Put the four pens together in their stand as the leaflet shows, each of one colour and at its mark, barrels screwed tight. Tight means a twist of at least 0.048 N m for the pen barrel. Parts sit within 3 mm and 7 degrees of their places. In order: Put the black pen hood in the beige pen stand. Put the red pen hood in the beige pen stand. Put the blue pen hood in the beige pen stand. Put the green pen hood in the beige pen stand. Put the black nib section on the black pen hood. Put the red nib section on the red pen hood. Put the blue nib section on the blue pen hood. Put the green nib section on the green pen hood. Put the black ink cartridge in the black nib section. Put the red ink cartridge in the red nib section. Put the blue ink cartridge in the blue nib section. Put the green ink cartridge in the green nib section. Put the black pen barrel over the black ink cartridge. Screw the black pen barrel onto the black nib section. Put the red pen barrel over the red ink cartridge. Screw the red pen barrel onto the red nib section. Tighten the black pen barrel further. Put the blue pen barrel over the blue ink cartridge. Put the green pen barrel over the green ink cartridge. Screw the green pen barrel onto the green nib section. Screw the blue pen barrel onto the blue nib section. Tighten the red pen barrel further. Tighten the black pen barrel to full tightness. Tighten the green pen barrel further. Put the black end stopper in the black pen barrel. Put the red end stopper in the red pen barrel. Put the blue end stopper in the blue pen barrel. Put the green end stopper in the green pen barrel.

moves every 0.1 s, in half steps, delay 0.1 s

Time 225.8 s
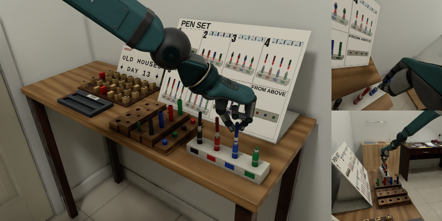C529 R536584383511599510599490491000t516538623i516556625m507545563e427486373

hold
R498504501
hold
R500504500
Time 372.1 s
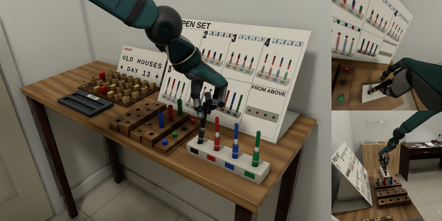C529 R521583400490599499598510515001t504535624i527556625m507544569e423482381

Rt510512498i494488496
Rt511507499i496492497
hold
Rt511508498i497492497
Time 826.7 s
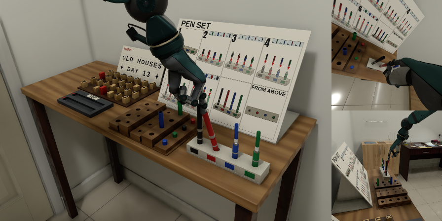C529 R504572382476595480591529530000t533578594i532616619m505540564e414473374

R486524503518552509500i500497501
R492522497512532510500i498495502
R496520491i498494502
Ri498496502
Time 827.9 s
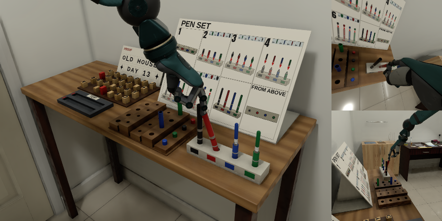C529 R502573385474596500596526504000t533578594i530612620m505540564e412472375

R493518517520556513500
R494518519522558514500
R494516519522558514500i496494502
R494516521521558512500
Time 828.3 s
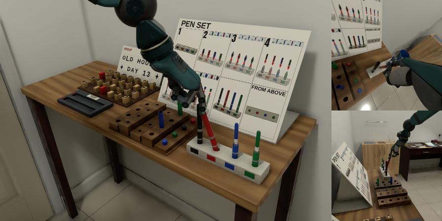C529 R502573390476594525591530473000t533578594i529609622m505540564e411471375

R498516523521558512500
R501514524522560514500
R503512525522560514500
R506512526521560512500
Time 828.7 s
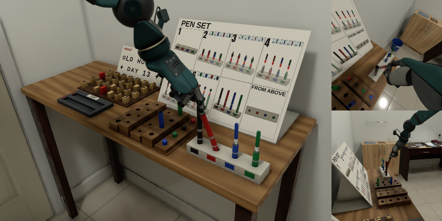C529 R503572395488588546574539445000t533578594i530607623m505540564e411471376

R507512528521560512500
R510510529521560512500i494498500
R512510530521558512500
R514508529521560512500
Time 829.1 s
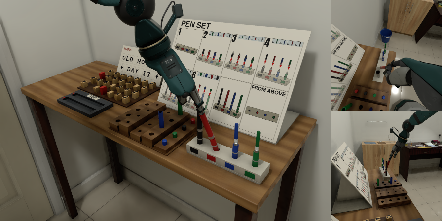C529 R507571399507580560547550427000t533578594i529603624m505540564e411471377

R513508527521560512500i495502499
R514506524522560509500
R517506521521560507500i495505499
R516506519521560507500i496507498
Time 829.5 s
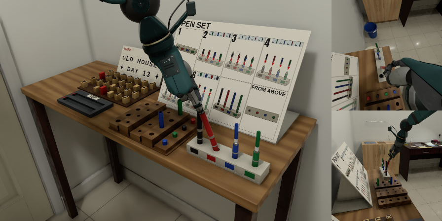C529 R512569401530571564514563423000t533578594i528600624m505540564e412472378

R517506516521560507500i496508498
R517508512521560507500i497511497
R518508509521560506500
R517508507521560506500i498513496
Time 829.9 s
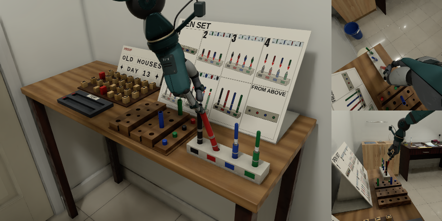C529 R517568400553564556483573434000t533578594i526600624m505540564e414473379

R518508505521560506500i499515495
R518508500521560506500i499516495
R516508497520560504500i500517494
R514510493518556505500
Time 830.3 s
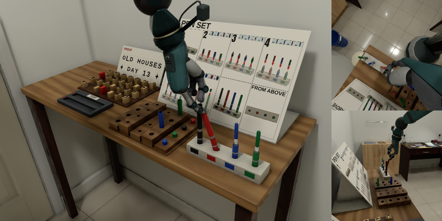C529 R521566398570559539458579456000t533578594i526601624m505540564e416475380

R508512498512536503500i501517494
Ri502518493
Ri503519493
Ri503520492
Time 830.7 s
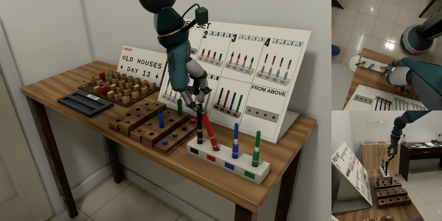C529 R523566396576558528449581470000t533578594i526602623m505540564e417476380

R500514504i503521491
Ri503522491
Ri503522490
Ri503522489
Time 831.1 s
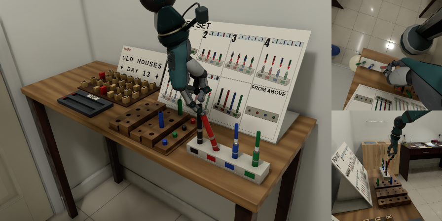C529 R523565396576558528449581470000t533578594i528607623m505540564e417476380

hold
R503516505i503522489
R508514507501502502500
R515512508500502504500i502521489
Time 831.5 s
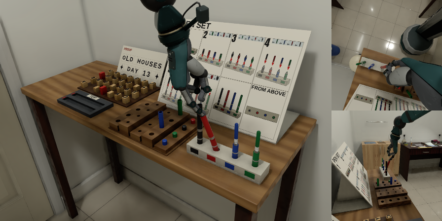C529 R524565396576558528449581470000t533578594i529610622m505540564e417476380

R518512509500502504500i502520489
R520512508500502504500i501517490
R521514507500502504500
R522512509
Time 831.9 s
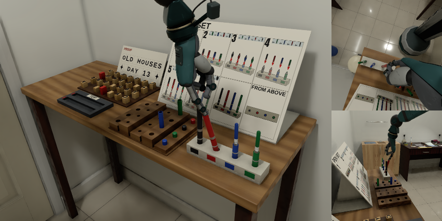C529 R527564397573562528445578470000t533578594i529615619m505540564e421479381

R522514509501502502500i502512492
R522514509501502502500i502510493
R521516507501502502500i502508495
R517516507500502500500i502506497
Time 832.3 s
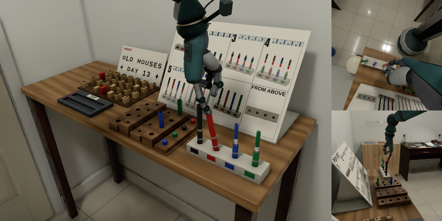C529 R531564398571565527442576470000t533578594i529620616m505540564e425484381

Ri502504498
Ri502503499
Ri501503499
Ri500503498
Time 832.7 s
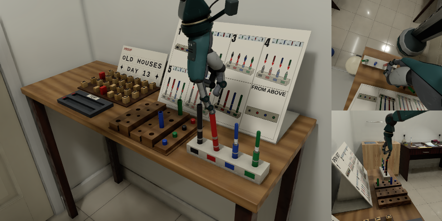C529 R532564398570566527441575470000t533578594i531617618m505540564e427486382

Ri500502498
Ri499503498
Ri499505498
hold
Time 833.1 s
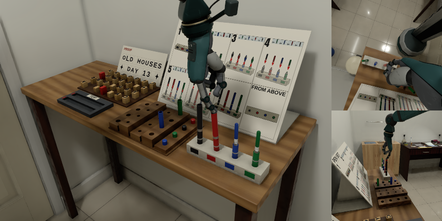C529 R532564398570566527441575470000t533578594i530614619m505540564e427486382

Ri499504498
Ri499503499
Ri499502499
Ri499503499
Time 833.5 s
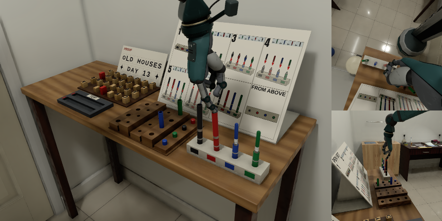C529 R532564398570566527441575470000t533578594i530612621m505540564e427486382

hold
Ri499504498
Ri499505498
hold
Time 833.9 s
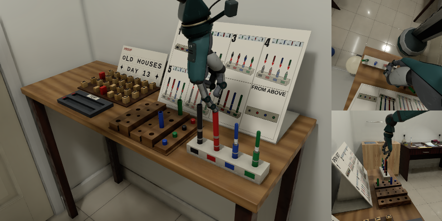C529 R532565398571565527442575470000t533578594i528609622m505540564e426486382

hold
hold
Ri500506498
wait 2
Ri501507497
hold
R504510507500502500500
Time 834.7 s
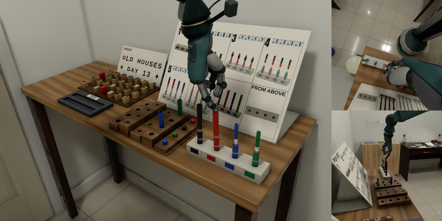C529 R532565398571565527442576470000t533578594i529609622m505540564e426486382

R505508506501502502500
R507508505501502502500i500507497
R506506504501502502500
R505506502501502502500
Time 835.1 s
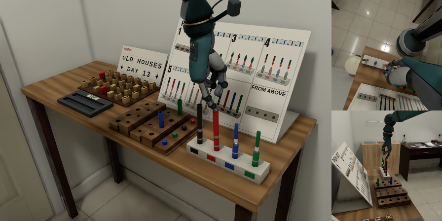C529 R533565398569567527440574470000t533578594i529611621m505540564e428488382

R505506502499502503500
R505504502i500504498
R504504500501502502500
Ri500503499
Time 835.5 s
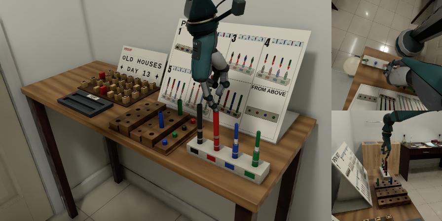C529 R534565398568569526438573470000t533578594i529612620m505540564e429489382

Ri500502499
hold
Ri500501499
R501504502
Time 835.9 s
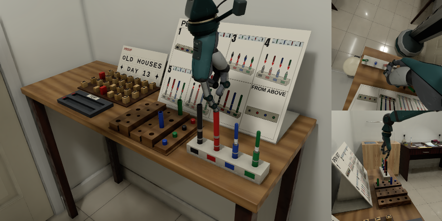C529 R534565398567569526438572470000t533578594i529612620m505540564e430490382

R497504504499494498500i500502500
R486506511493462495500i500501500
R473510518487426491500
R464510518484406490500
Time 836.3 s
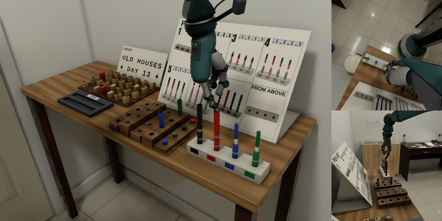C529 R532565400563569536446572457000t533578594i529610621m505540564e428488382

R464510513480402492500
R464510509479402494500
R463512502479402494500
R465512497479402497500
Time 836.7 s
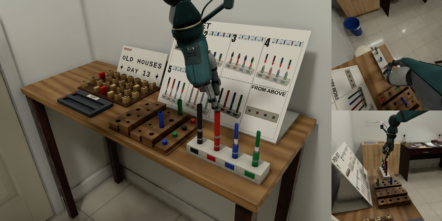C529 R523566403531573561493566425000t533578594i529610621m505540564e423482381

R466514490479402497500
R471514485479402497500
R474512479479402497500
R480512477477402498500
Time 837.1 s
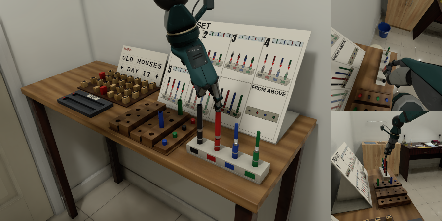C529 R516568399491582556548553430000t533578594i529610621m505540564e421480379

R484512472477402498500
R491510467478402500500
R494508465476402501500i499502500
R501506466476402501500
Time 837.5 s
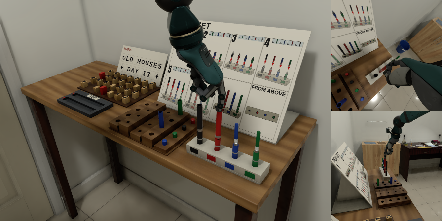C529 R512570391464590524586542471000t533578594i529611621m505540564e422480376

R504506467478404500500
R511504468476404501500
R517502467476402501500i499502500
R523502469477400502500
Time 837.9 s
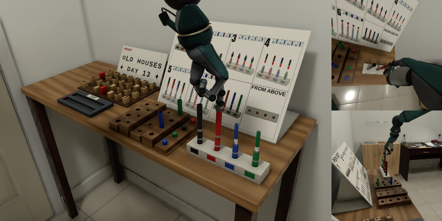C529 R514569383464591482588540527000t533578594i528612621m505540564e424482375

R526502472477402502500
R527502478476404501500i501500499
R524504481478408500500i501498500
R514508484480420496500i502501499
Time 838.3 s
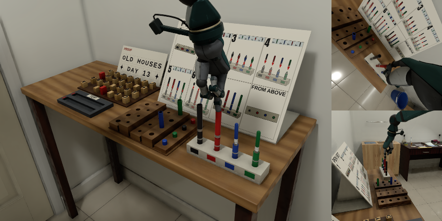C529 R520568378490586449553547570000t533578594i527611622m505540564e427486376

R503510483483438493500
R489512481490466494500i503503498
R479516479496488497500
R478518477499498498500i504503498
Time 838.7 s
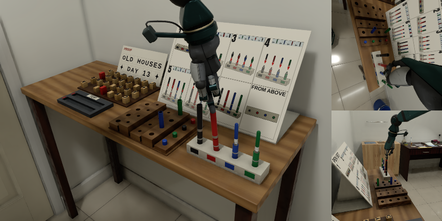C529 R520567377515580442528552580000t533578594i527608622m505540564e424482376

R477518476499500498500
R479520475i504503499
R479522475500502500500
R486522476i505502499
